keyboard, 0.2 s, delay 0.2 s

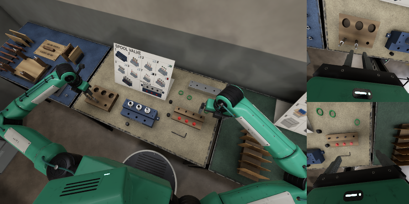R 251 708 227, 0 100 0, 95 0 -31, 110. L -451 748 396, 1 100 0, 91 -1 -40, 28. Base. Camera 942, -6 92 39, 100 7 0

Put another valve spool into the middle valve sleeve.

L> f5
